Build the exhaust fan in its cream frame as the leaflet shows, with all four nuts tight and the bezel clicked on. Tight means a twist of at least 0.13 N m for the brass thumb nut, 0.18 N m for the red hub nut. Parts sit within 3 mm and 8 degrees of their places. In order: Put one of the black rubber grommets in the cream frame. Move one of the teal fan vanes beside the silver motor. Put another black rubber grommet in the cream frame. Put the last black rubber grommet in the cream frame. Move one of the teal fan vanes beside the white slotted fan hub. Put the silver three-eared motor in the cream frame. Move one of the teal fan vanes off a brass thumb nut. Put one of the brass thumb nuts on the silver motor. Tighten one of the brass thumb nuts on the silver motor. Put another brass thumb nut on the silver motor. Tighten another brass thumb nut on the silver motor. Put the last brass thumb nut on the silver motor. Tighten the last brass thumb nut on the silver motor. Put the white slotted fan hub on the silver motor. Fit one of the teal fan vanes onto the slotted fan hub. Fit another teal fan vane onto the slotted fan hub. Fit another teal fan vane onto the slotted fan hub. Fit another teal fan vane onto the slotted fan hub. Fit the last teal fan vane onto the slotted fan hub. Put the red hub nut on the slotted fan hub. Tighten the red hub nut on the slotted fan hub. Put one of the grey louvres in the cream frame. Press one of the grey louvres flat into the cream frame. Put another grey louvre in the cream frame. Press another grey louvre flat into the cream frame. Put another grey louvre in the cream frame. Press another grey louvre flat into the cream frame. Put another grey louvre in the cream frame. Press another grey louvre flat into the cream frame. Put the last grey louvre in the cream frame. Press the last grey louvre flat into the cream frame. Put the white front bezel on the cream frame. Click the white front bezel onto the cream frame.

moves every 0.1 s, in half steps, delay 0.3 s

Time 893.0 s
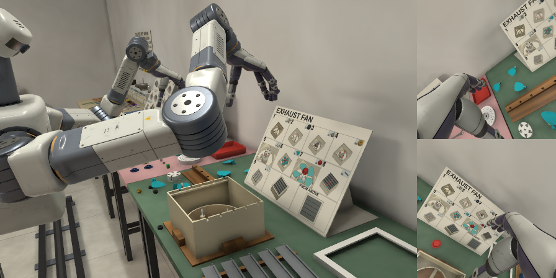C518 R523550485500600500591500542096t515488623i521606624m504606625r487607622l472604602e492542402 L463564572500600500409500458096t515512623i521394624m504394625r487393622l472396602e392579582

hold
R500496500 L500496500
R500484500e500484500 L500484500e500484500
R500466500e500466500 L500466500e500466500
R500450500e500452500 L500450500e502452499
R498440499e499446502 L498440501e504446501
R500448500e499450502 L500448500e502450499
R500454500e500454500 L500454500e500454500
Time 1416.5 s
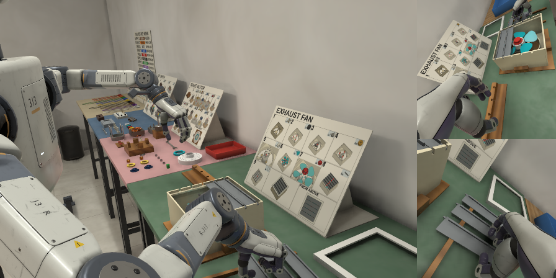C518 R520634417503600502595496532021t516522606i517572608m506544574r490540566l478539560e470573329 L464590545500600500413500549042t515481624i523424625m506425625r490460566l479461559e363535563

R491508496
R486504495
R486502495
Re501494496
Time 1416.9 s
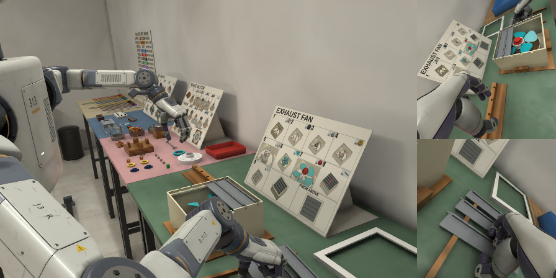C518 R519639417504600501594496532021t516522606i517572608m506544574r490540566l478539560e469576330 L464590545500600500413500549042t515481624i523424625m506425625r490460566l479461559e363535563

R498502499
hold
hold
hold
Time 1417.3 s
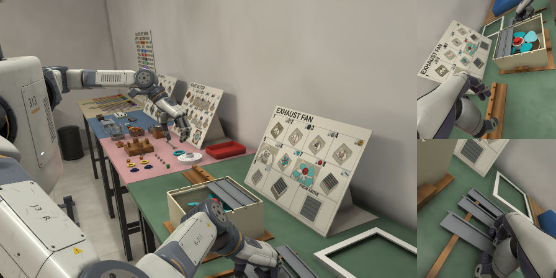C518 R517639416504600501595496532021t516522606i517572608m506544574r490540566l478539560e468576329 L464590545500600500413500549042t515481624i523424625m506425625r490460566l479461559e363535563

Rt501504501i501495500
hold
Rt501504500i501495500
Rt500500499i500499499
R500500500t500502498i500497498m500500498r500500498l500500498
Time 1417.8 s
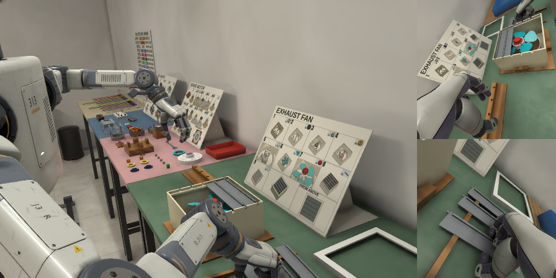C518 R517639416504600501595496532018t517524607i517570608m506544574r490540566l478539560e468575329 L464590545500600500413500549042t515481624i523424625m506425625r490460566l479461559e363535563

Rm500500497r500500497l501500497
Rt500504499i500496499m500500497
Rm500500497r500500497l501501497
Rt500504499i501495498m500500497r500500497
Ri501494498m500500497l500500498
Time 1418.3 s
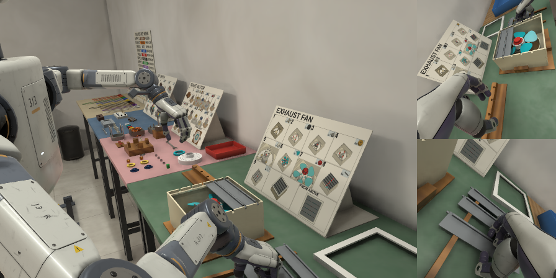C518 R517639416504600501595496532017t517525606i517569607m506544572r490540564l479539557e468575329 L464590545500600500413500549042t515481624i523424625m506425625r490460566l479461559e363535563

Rm500500497r500500497l500500498
R500500500
R500490500m500500497r500501497l500501498
R500478500
R500456500m500500497l500501498
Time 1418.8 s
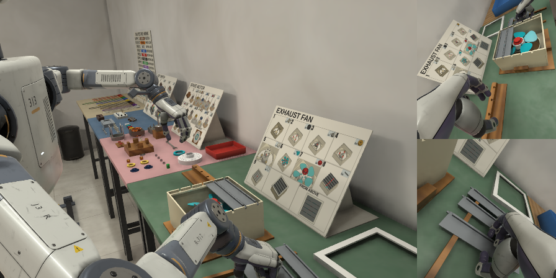C518 R517639416504600501595496532017t517525606i517569608m506544568r490540560l479540554e468575329 L464590545500600500413500549042t515481624i523424625m506425625r490460566l479461559e363535563

R498438501m500501498r499501499
R497412505
R495396514e525458500
R486392535501498502500r500501499
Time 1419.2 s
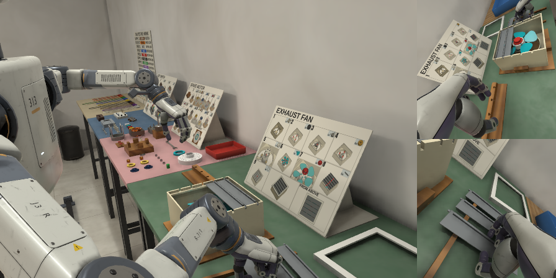C518 R517635416504600501595496532016t517525606i517568608m506544564r490541558l479541552e469574328 L464590545500600500413500549042t515481624i523424625m506425625r490460566l479461559e363535563

R477402555
R467420581500496500500
R462440594500496500500
R459454604500494500500e544496596
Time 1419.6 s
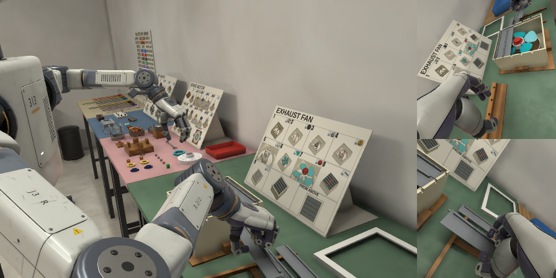C518 R516616419504600501594495532017t517525606i517569608m506545563r490542557l478541551e473567328 L464590545500600500413500549042t515481624i523424625m506425625r490460566l479461559e363535563

R457466606500494500500e539496603
R456476609500494500500e531500610
R454484611e520506619
R454492611500494500500e511506615
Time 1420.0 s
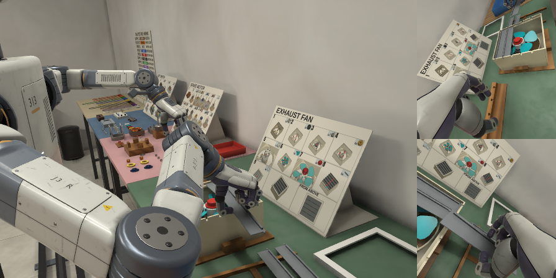C518 R509603436504600502593496535017t517525606i517569608m506545563r490542556l478541551e481566343 L464590545500600500413500549042t515481624i523424625m506425625r490460566l479461559e363535563

R454504609500494500500e502508611
R458524602500494500500e493514601
R464542586500496500500e486520582
R478554551e485524545
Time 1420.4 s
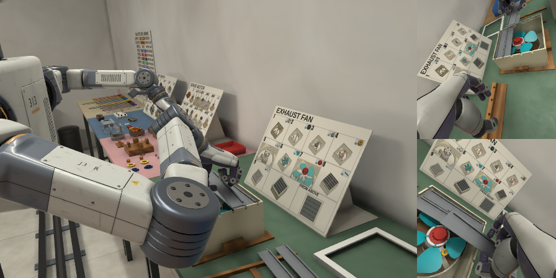C518 R500599458504600502592496538017t517525606i517569608m506545563r490542556l478541551e486566365 L464590545500600500413500549042t515481624i523424625m506425625r490460566l479461559e363535563

R491552521
R501534502
hold
hold
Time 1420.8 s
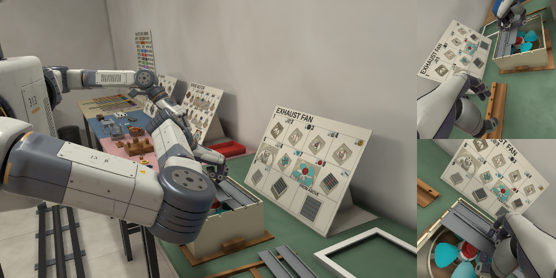C518 R493606474504600501591496541017t517525606i517569608m506545563r490542556l478541551e484570381 L464590546500600500413500549042t515481624i523424625m506425625r490460566l479461559e363535563

hold
hold
hold
R498506501493498498500
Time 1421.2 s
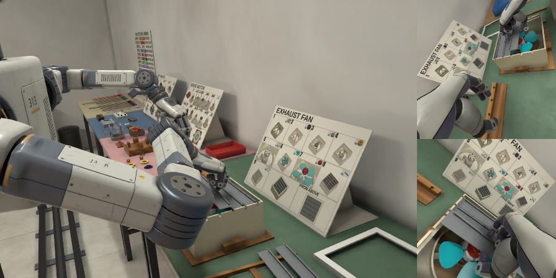C518 R493611475504600501591496541017t517525606i517569608m506545563r490542556l478541551e483572381 L464590545500600500413500549042t515481624i523424625m506425625r490460566l479461559e363535563

R496514501488496495500
R496518501489496497500
R498516501
R500510500
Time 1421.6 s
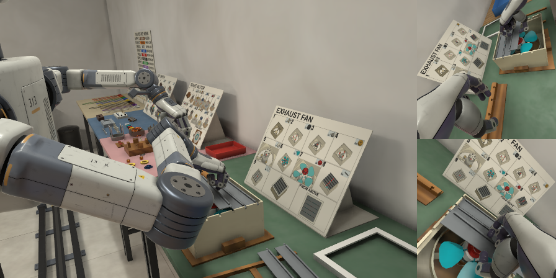C518 R493611475504600500591496541017t517525606i517569608m506545563r490542556l478541551e483572382 L464590545500600500413500549042t515481624i523424625m506425625r490460566l479461559e363535563

hold
hold
R500500500
hold
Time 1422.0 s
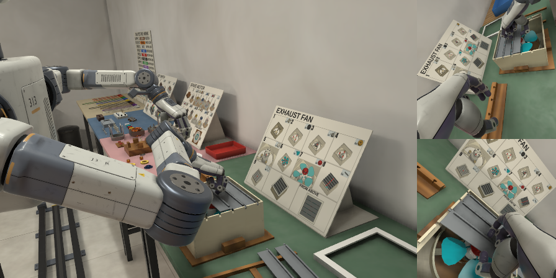C518 R493614475506600495590497543017t517525606i517569608m506545563r490542556l478541551e482572383 L464590545500600500413500549042t515481624i523424625m506425625r490460566l479461559e363535563

Rt499502500i500497499
Rt499500500i500499500
Rt500498500i500502500
Rt500495501i499505500
Rt500495500
Rt500497500m500499503r500499502l500499502
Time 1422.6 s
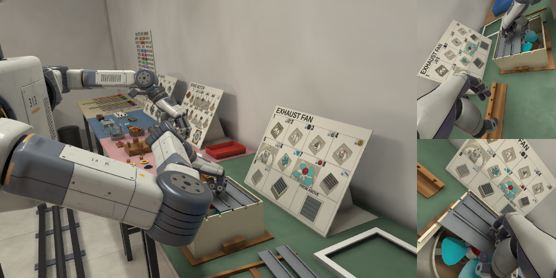C518 R493614475506600496590497543017t517525607i517569608m506545563r490542556l478541551e482572383 L464590545500600500413500549042t515481624i523424625m506425625r490460566l479461559e363535563

Rm500500506r500497503l500499504
Rm500499507r500499506l500499503
Rm500500506r500499504l501499505
Rm500500505r500500503
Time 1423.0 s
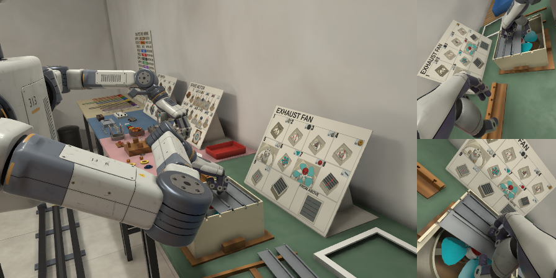C518 R493614475506600496590497543024t517520607i516573608m506544564r490542557l478541552e482572383 L464590545500600500413500549042t515481624i523424625m506425625r490460566l479461559e363535563

R500498500r500500502l501499504
R500494500m500500502r500500502l500500502
R500490500r500500502
R500486500r500500502l500500501
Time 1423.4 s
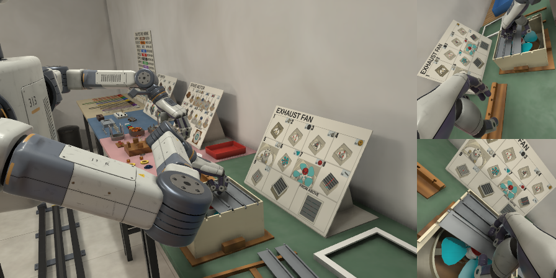C518 R493614475506600496590497543024t517520607i516574608m506544572r490540562l479539557e482572383 L464590545500600500413500549042t515481624i523424625m506425625r490460566l479461559e363535563

R495484497501500502500r500500502
R483482490501502510500
R473488484500502516500
R469498483501502520500
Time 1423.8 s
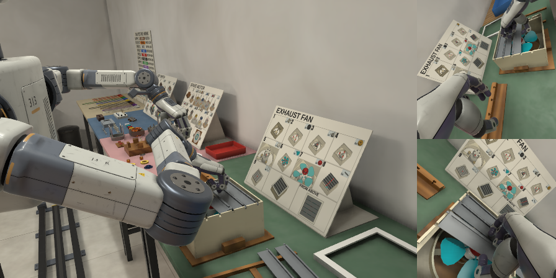C518 R493612475506600496590497543024t517520607i516574608m506544574r490540565l479539559e483571383 L464590545500600500413500549042t515481624i523424625m506425625r490460566l479461559e363535563

R476508488502502516500
R486514493
R498514499
R505510503
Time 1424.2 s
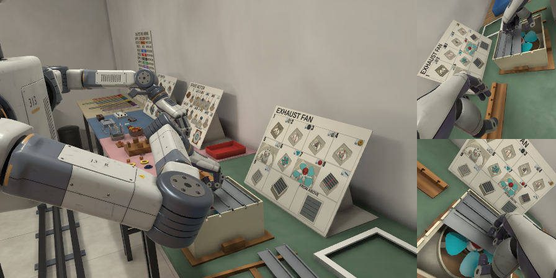C518 R488610472497600496591505542024t517520607i516574608m506544574r490540566l479539560e483572382 L464590545500600500413500549042t515481624i523424625m506425625r490460566l479461559e363535563

R509506504e502494501
R509506504i500501500
R507508504i500501500
R507508502
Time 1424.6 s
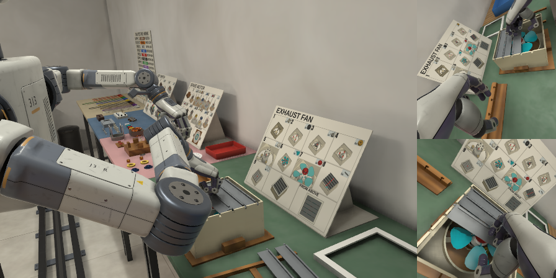C518 R487612472493600497591508542024t517520607i516573608m506544574r490540566l479539560e482574381 L464590545500600500413500549042t515481624i523424625m506425625r490460566l479461559e363535563

R507510502i500502501
R509504504
R507504504
R507504504
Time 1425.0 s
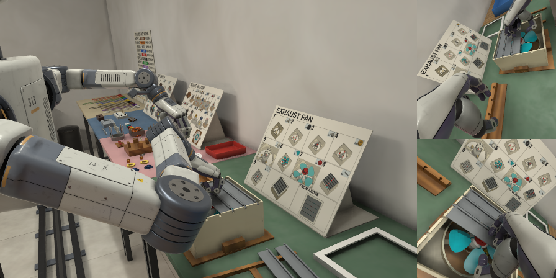C518 R488613472493600497591507542024t517520607i516574608m506544574r490540566l479539560e482573381 L464590545500600500413500549042t515481624i523424625m506425625r490460566l479461559e363535563

R505500503
R504496501
R502490499
R500480500
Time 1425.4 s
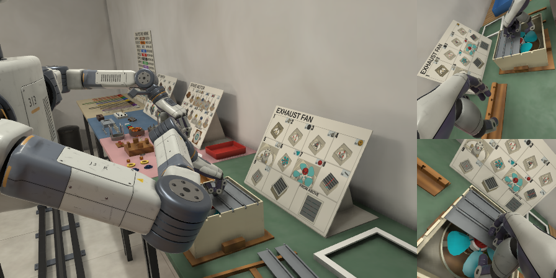C518 R490614473493600497591507542024t517520607i517574607m506544574r490540566l479539560e482573381 L464590545500600500413500549042t515481624i523424625m506425625r490460566l479461559e363535563

R498472499
R496466499
R498472499
hold
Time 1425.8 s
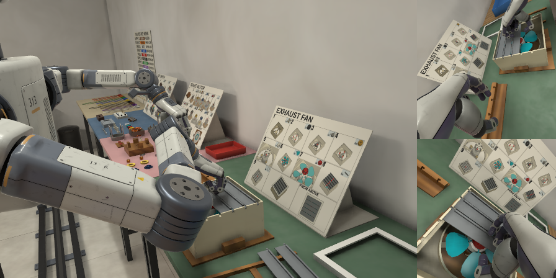C518 R490612473493600497591508542024t517520607i517574608m506544574r490540566l479539560e482572381 L464590545500600500413500549042t515481624i523424625m506425625r490460566l479461559e363535563

R500496500
hold
hold
R516498481500502500500t500502499i500498499
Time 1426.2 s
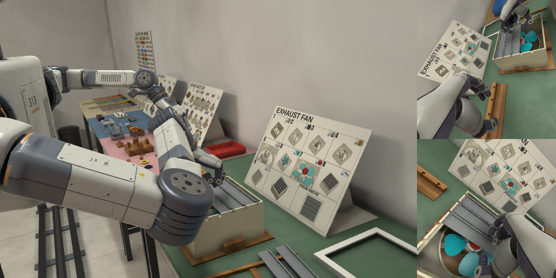C518 R490607473493600497591507542024t517520607i517574608m506544574r490540566l479539560e483571382 L464590545500600500413500549042t515481624i523424625m506425625r490460566l479461559e363535563

R533498458501504498500t500505499i500496499m500500498r500501498l500500498
R553498435t500502500i500499500m500500501r500501500l501500500e511490429
R562502420503504495500t500503500i500497500m500500499r500500498l500500499e508488413
R569506414503504495500t500499501i500500501m500500501r500500501l500500501
R567512415503504495500t500499500
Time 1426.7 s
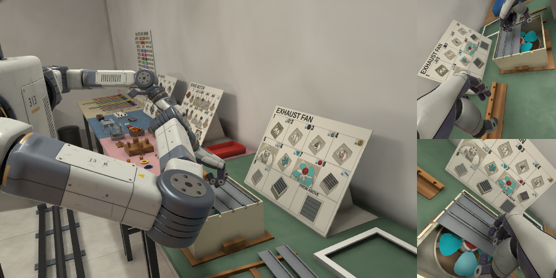C518 R492607470494600497591507541022t517522606i517572607m506544573r490540566l479539559e484570378 L464590546500600500413500549042t515481624i523424625m506425625r490460566l479461559e363535563

R567520415501504496500i500501500m500500501r500500501
R565528415501506496500
R563538417503506495500e480500423
R562546420503506495500e478500429
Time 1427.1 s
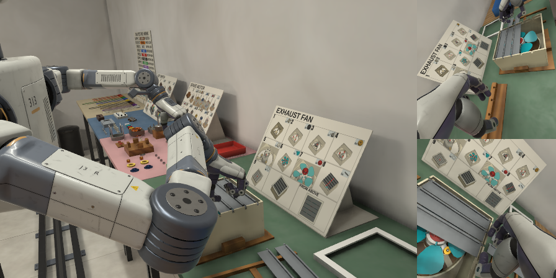C518 R505608454497600499592504538020t517523607i517571608m506544574r490541566l478539559e484569361 L464590545500600500413500549042t515481624i523424625m506425625r490460566l479461559e363535563

R560554422501504496500
R558558427501504496500
R554562430501504496500
R548560438503504495500
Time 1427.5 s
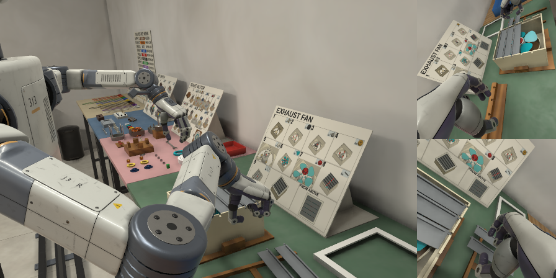C518 R518615437500600501594500535021t517522606i517572607m506544574r490540566l478539560e481569346 L464590545500600500413500549042t515481624i523424625m506425625r490460566l479461559e363535563

R534556456
R519548477
R504530493499500498500
hold
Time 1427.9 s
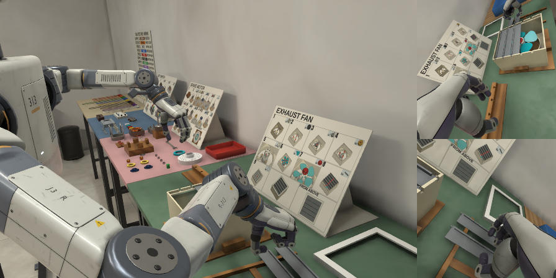C518 R529626424502600501595498533021t517522606i517572607m506544574r490540566l478539560e476571337 L464590545500600500413500549042t515481624i523424625m506425625r490460566l479461559e363535563

hold
hold
R502514499e503500503
R502528501
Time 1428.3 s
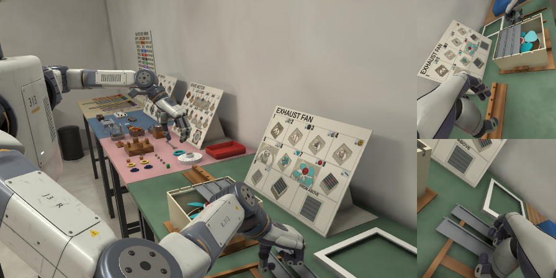C518 R531633421503600502595496532021t517522606i517572607m506544574r490540566l478539560e474573336 L464590545500600500413500549042t515481624i523424625m506425625r490460566l479461559e363535563

R502532501
R501524502
R496514499
R489506499
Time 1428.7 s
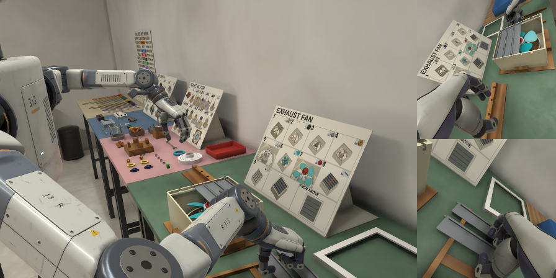C518 R531635421503600501595496532021t517522606i517572607m506544574r490540566l478539560e474574336 L464590545500600500413500549042t515481624i523424625m506425625r490460566l479461559e363535563

R487504497
R486504495
hold
hold
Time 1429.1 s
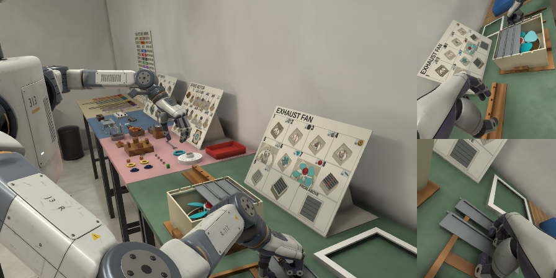C518 R530639421503600501595496532021t517522606i517572607m506544574r490540566l478539560e473575336 L464590545500600500413500549042t515481624i523424625m506425625r490460566l479461559e363535563

hold
Rt501505500i501495500
hold
Ri500495500
Rt500500499i500499499
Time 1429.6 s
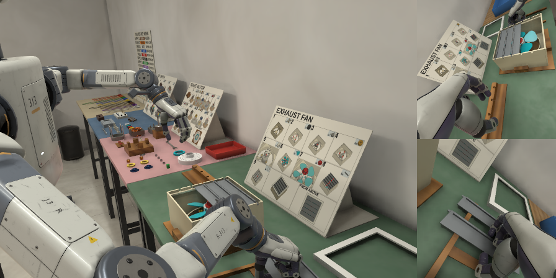C518 R529639420503600502595496532021t517522606i517572607m506544574r490540566l478539560e472576335 L464590545500600500413500549042t515481624i523424625m506425625r490460566l479461559e363535563

Rt499502499i500497499m500500498r500500498l501500498
Rt500502499m500500497r500500497
Rt500504499i501496499m500500497l501500497
Rm500500497r500500497
Rm500500497r500500497l500500498
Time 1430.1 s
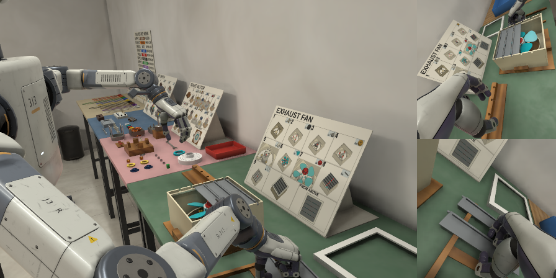C518 R529639420503600502595496532017t517524606i517569607m506544574r490540565l479539559e472576335 L464590545500600500413500549042t515481624i523424625m506425625r490460566l479461559e363535563

Rm500500497l500500498
Rm500500497r500501497l500501498
hold
R500496500
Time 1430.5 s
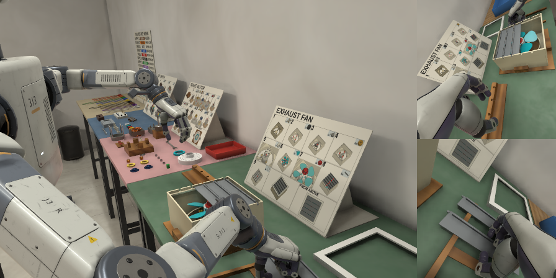C518 R529639420504600502595496532017t517525606i517569608m506544569r490540561l479539556e472576335 L464590545500600500413500549042t515481624i523424625m506425625r490460566l479461559e363535563

R500488500m500500499r499501499l500501499
R500472500
R500454500
R501432502t500504499i500494498m500501498r500501499l500500499
R499410504e518460491
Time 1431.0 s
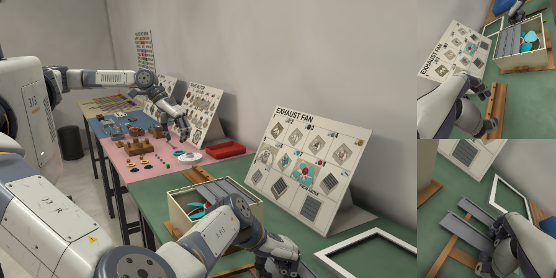C518 R529638420503600502595496532017t517525606i517569608m506544567r490541559l479540554e472575335 L464590545500600500413500549042t515481624i523424625m506425625r490460566l479461559e363535563

R489398513m500501498r500501498l500501498e522456496
R476398527e524462506
R462412545500498500500e525476525
R450428561500496500500e527484541
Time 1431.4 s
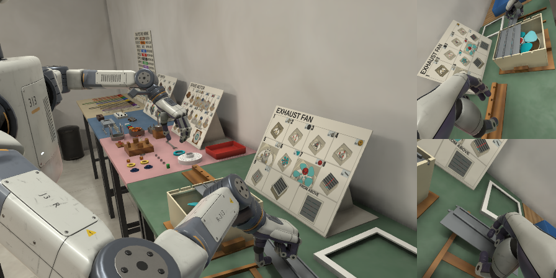C518 R529626421504600502595496532017t517525606i517569608m506545565r490542558l478541553e474571334 L464590545500600500413500549042t515481624i523424625m506425625r490460566l479461559e363535563

R439444574498494501500
R432458580
R430466582500496500500
R429474585500494500500
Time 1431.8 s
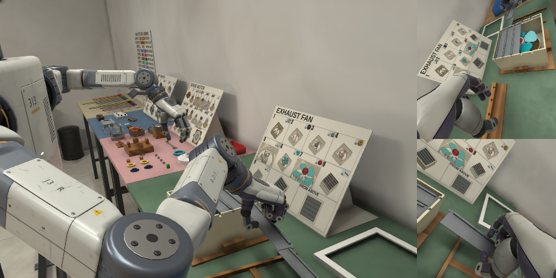C518 R522608428504600502594496533017t517525606i517569608m506545564r490543557l478542551e479565337 L464590545500600500413500549042t515481624i523424625m506425625r490460566l479461559e363535563

R427482585e520504586
R427488587500494500500
R427494585
R427502587501494502500
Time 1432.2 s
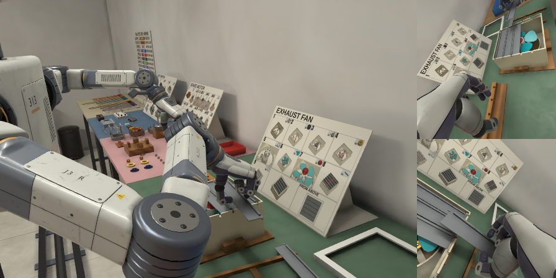C518 R509601444504600502593496536017t517525606i517569608m506545564r490543557l478542551e484566351 L464590545500600500413500549042t515481624i523424625m506425625r490460566l479461559e363535563

R432518580
R439536569500496500500e488520573
R457550548
R479552524500498500500
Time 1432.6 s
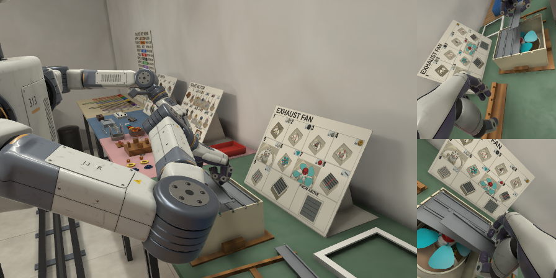C518 R494600461504600502592496539017t517525606i517569608m506545564r490543557l478542551e485568369 L464590545500600500413500549042t515481624i523424625m506425625r490460566l479461559e363535563

R493542506
R500522500
hold
hold
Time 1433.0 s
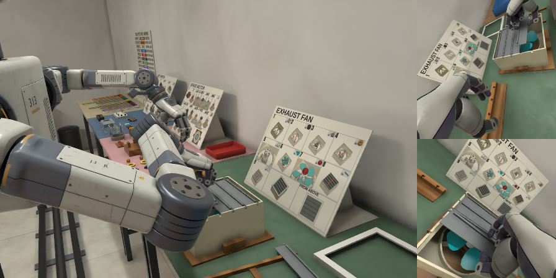C518 R485608471504600501591496541017t517525606i517569608m506545564r490543556l478542551e483572380 L464590546500600500413500549042t515481624i523424625m506425625r490460566l479461559e363535563

hold
R499508498497496497500
R498516499495492495500
R498520499
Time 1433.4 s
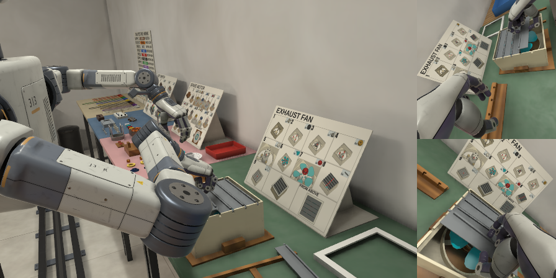C518 R485611471504600502591496541017t517525606i517569608m506545564r490543556l478542551e482574379 L464590545500600500413500549042t515481624i523424625m506425625r490460566l479461559e363535563

R498516501
hold
hold
hold
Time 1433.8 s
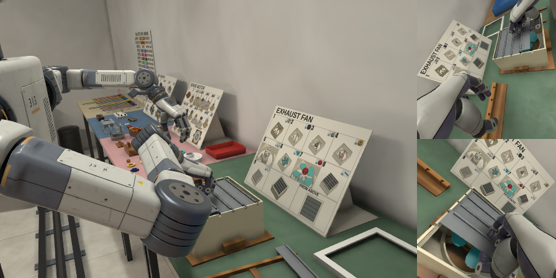C518 R485613471506600500589495544017t517525606i517569608m506545564r490543556l478542551e482574379 L464590545500600500413500549042t515481624i523424625m506425625r490460566l479461559e363535563

hold
R501498498
hold
R502500499
R500502500
hold
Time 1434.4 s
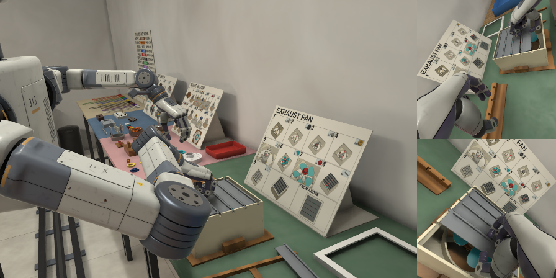C518 R485614471506600499589495544017t517525606i517569608m506545564r490543557l478542551e481575379 L464590545500600500413500549042t515481624i523424625m506425625r490460566l479461559e363535563

hold
hold
hold
hold
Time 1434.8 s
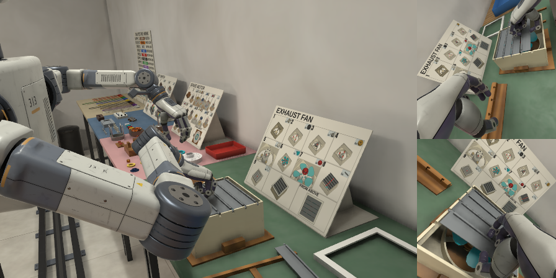C518 R485614471506600500589495544017t517525606i517569608m506545564r490543556l478542551e481575379 L464590545500600500413500549042t515481624i523424625m506425625r490460566l479461559e363535563

hold
Rt500502500i501497499
Rt499500500i500499500
Rt500498500i500502500
Rt499495501i499505500
Rt499495500
